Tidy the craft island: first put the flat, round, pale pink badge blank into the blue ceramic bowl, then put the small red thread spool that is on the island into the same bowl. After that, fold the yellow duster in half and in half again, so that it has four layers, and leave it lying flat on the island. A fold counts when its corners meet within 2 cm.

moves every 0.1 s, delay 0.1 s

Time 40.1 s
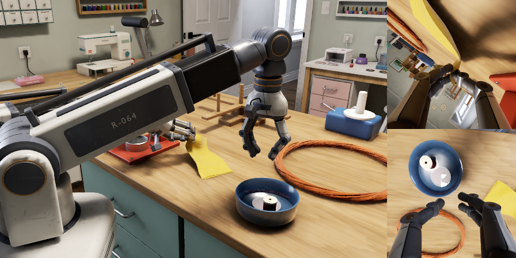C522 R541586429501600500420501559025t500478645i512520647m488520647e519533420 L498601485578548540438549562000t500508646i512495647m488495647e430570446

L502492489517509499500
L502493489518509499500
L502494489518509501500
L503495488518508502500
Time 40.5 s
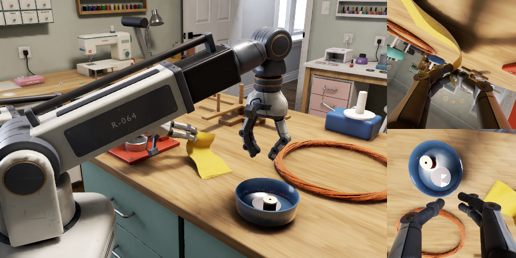C522 R541586429501600500420501559025t500478645i512520647m488520647e518533420 L499598481583539541446534577000t500508646i512495647m488495647e428572442

L503495488518508503500
L503496488518507503500
L503497489518506504500
L503498488518506505500
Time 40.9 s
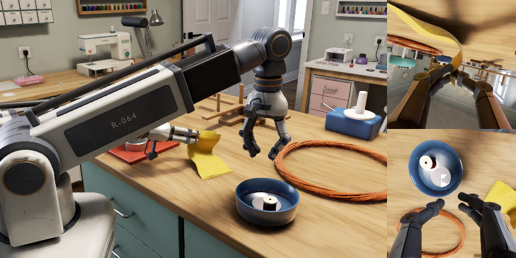C522 R541586429501600500420501559025t500478645i512520647m488520647e518533420 L501597477585532541454510588000t500508646i512495647m488495647e428575437

L503499488517507507500
L503500488516507509500
L503500488515507510500
L503500488515507510500
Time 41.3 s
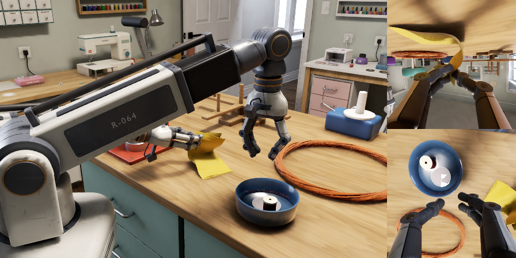C522 R541586429501600500420501559025t500478645i512520647m488520647e518533420 L503597471585533540464482592000t500508646i512495647m488495647e429574434

L503501488515506510500
L503502489515507511500
L503504488513509511500
L503506487511511511500
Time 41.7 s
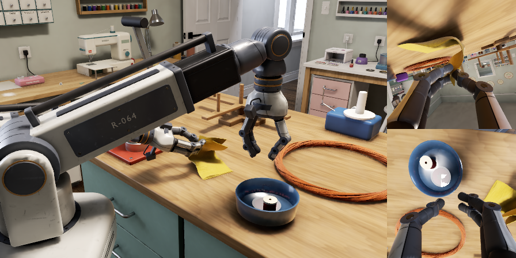C522 R541586429501600500420501559025t500478645i512520647m488520647e518533420 L504599467584538539477461589000t500508646i512495647m488495647e431573431

L503507486510512511500
L503508486509513511500
L503510487506514511500
L503511488503515510500
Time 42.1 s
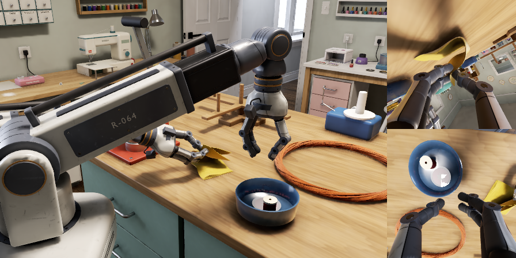C522 R541586429501600500420501559025t500478645i512520647m488520647e518533420 L506603461584547529499449586000t500508646i512495647m488495647e433572431

L502510490501515509500
L502509491500515509500
L501507493500512507500
L501504495500508505500
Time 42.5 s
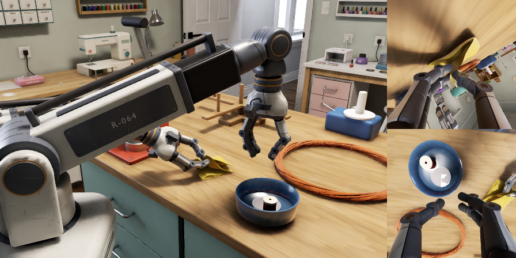C522 R541586429501600500420501559025t500478645i512520647m488520647e518533420 L507608457581557513522449583000t500508646i512495647m488495647e435571436

L499502497500504502500
hold
hold
hold
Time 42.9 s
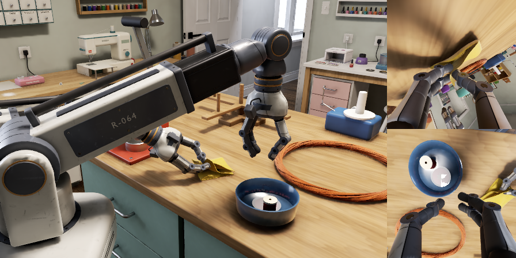C522 R541586429501600500420501559025t500478645i512520647m488520647e518533420 L507609457581558510526450582000t500508646i512495647m488495647e436571437

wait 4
L500498499503501501500
L500498499506502503500
L499498499511503505500
L499498499515503506500
L499498499518504507500
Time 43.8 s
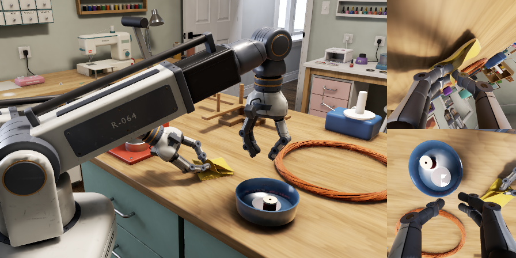C522 R541586429501600500420501559025t500478645i512520647m488520647e518533420 L507609457578561514531443576000t500508646i512495647m488495647e438570435

L500499498518504507500
L499499499517504507500
L499499499516503507500
L499498500513502505500
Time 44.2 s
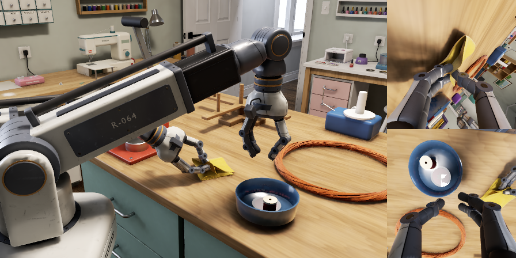C522 R541586429501600500420501559025t500478645i512520647m488520647e518533420 L507609456573564525542430558000t500508646i512495647m488495647e440568429

L500498499508502503500
L499499499504501502500
hold
hold
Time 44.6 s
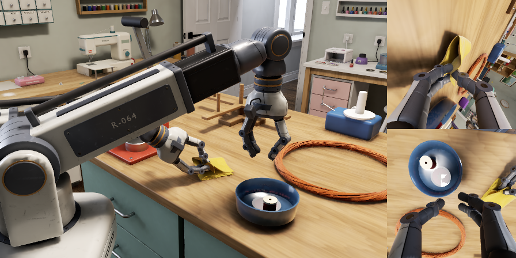C522 R541586429501600500420501559025t500478645i512520647m488520647e518533420 L507609456571564530546426549000t500508646i512495647m488495647e441568427

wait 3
Lt500494497i500504498m500503498
Lt500502499i500496499m500496499
Lt500507500i500491500m500491500
Lt500508500i500490500m500491500
hold
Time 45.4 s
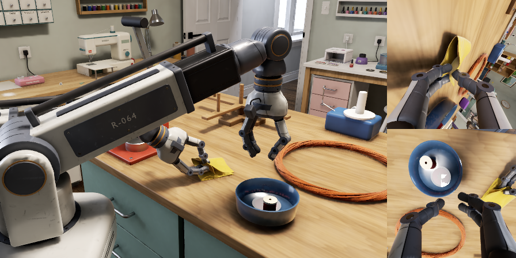C522 R541586429501600500420501559025t500478645i512520647m488520647e518533420 L507609456571564530546426549005t500512645i512490647m488489646e441568427

Li500497500m500497500
hold
hold
L494497497
L489496495
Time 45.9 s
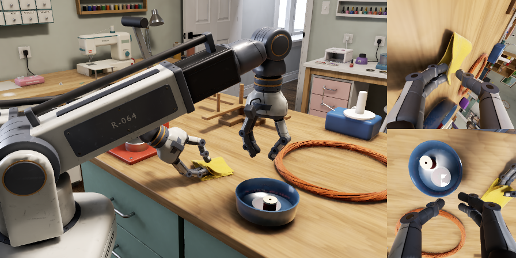C522 R541586429501600500420501559025t500478645i512520647m488520647e518533420 L507609456571564530546426549014t500516645i512485647m488485647e440568427

L486494493
L486493494
L488492496499499501500
L491490499497498503500
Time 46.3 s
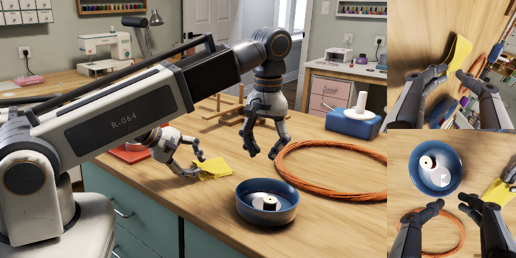C522 R541586429501600500420501559025t500478645i512520647m488520647e518533420 L501606454570564530546427550014t500516645i512485647m488485647e435566425

L495486502495497506500
L497482504492495509500
L499478507490493511500
L499475509489492512500
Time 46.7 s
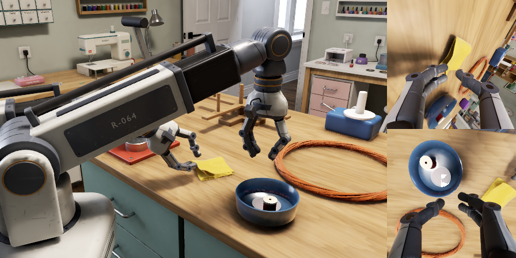C522 R541586429501600500420501559025t500478645i512520647m488520647e519533420 L500601455562573528550435558014t500516645i512485647m488485647e440556427

L500474510489492512500
L500475509489492513500
L500476508490493512500
L499478508491494511500
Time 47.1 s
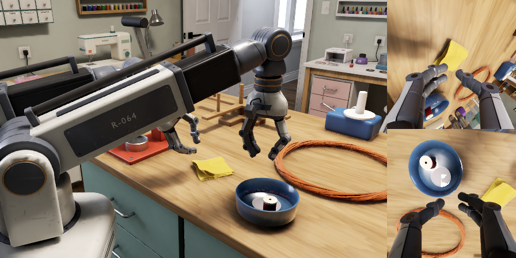C522 R541587429501600500420501559025t500478645i512520647m488520647e518533420 L500591459543588521552456574014t500516645i512485647m488485647e451542435

L499483506493495508500
L499488504495496506500
L499493502
hold
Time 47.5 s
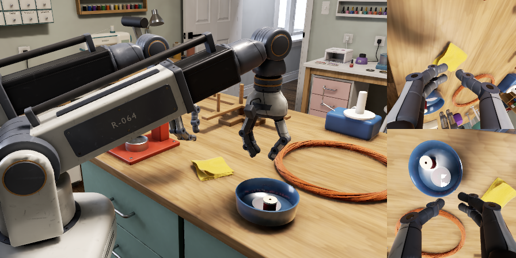C522 R541586429501600500420501559025t500478645i512520647m488520647e518533420 L499586461534592517551467579014t500516645i512485647m488485647e456535439

L499499500500500500500
hold
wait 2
L503503499500503502500
L508508498499506504500
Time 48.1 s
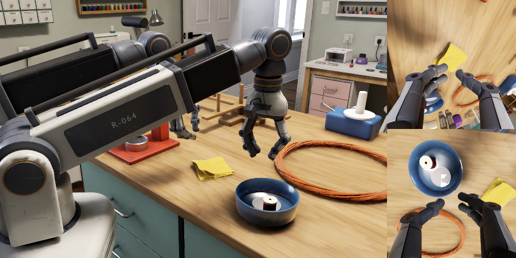C522 R541586429501600500420501559025t500478645i512520647m488520647e518533420 L500586461533593516552468579014t500516645i512485647m488485647e457535440

L514514497498510506500
L517518496497513508500
L519521496497515509500
L518521496498514509500
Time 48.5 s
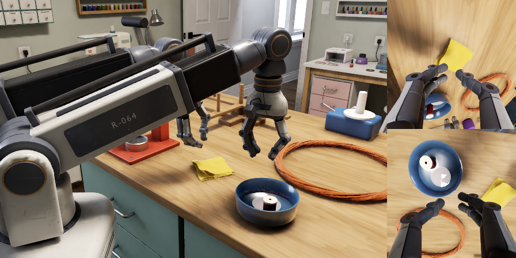C522 R541586429501600500420501559025t500478645i512520647m488520647e518533420 L506594460525596508568477570014t500516645i512485647m488485647e468539443

L513522497498511507500
L507520497499507504500
L502519498
L499516498
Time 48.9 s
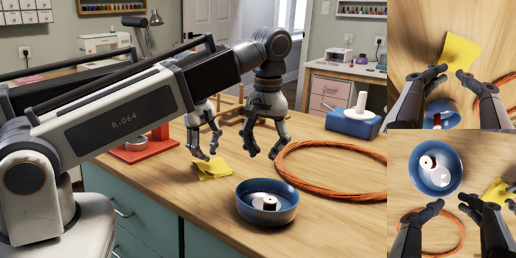C522 R541586429501600500420501559025t500478645i512520647m488520647e518533420 L510603458519598504576483562014t500516645i512485647m488485647e476546445

L497513499500500500500
L496511499
L497510499
L497509499
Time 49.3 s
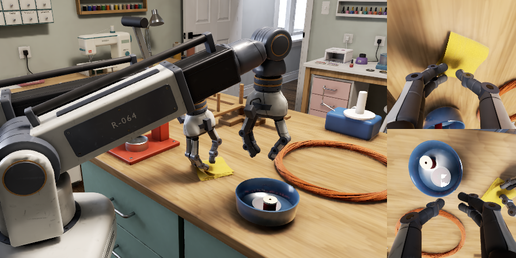C522 R541586429501600500420501559025t500478645i512520647m488520647e518533420 L509608458519598504576483562014t500516645i512485647m488485647e475550445

L498505499
L498500499
L499493499
L499487500
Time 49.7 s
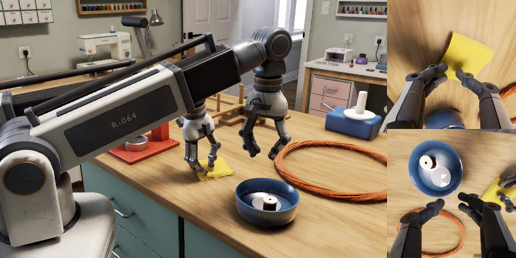C522 R541586429501600500420501559025t500478645i512520647m488520647e518533420 L509608458519598504576483562014t500516645i512485647m488485647e475551444

L498483501
L496481502500499499500
L493476503501498497500
L490470505502497495500
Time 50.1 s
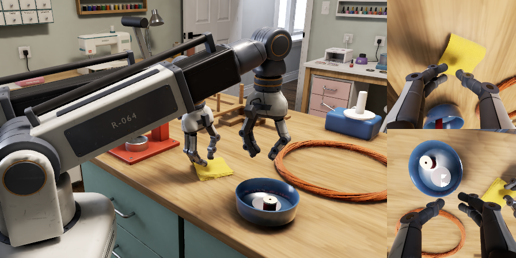C522 R541586429501600500420501559025t500478645i512520647m488520647e518533420 L508602459521598504575481563014t500516645i512485647m488485647e473545445

L487466506502496493500
L487466507501496493500
L489473506501497495500
L493481504501498497500
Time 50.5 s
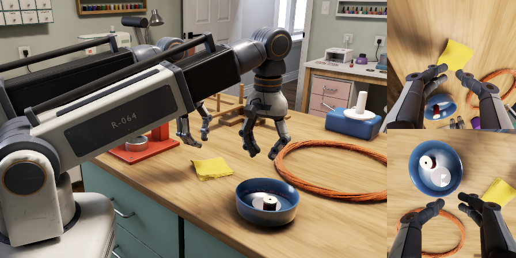C522 R541586429501600500420501559025t500478645i512520647m488520647e518533420 L503589462529596507570474566014t500516645i512485647m488485647e464536445

L496490501
hold
hold
hold
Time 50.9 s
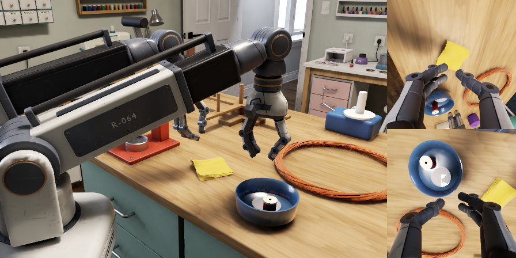C522 R541586429501600500420501559025t500478645i512520647m488520647e518533420 L503587462530595508569473567014t500516645i512485647m488485647e463534445

hold
hold
hold
hold
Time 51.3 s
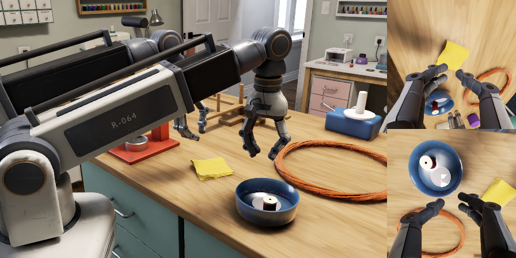C522 R541586429501600500420501559025t500478645i512520647m488520647e518533420 L503587462530595508569473567014t500516645i512485647m488485647e463534445

hold
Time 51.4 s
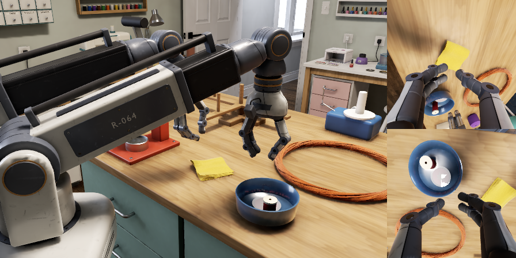C522 R541586429501600500420501559025t500478645i512520647m488520647e518533420 L503587462529595508569473567014t500516645i512485647m488485647e463534445

hold
hold
hold
hold
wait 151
done
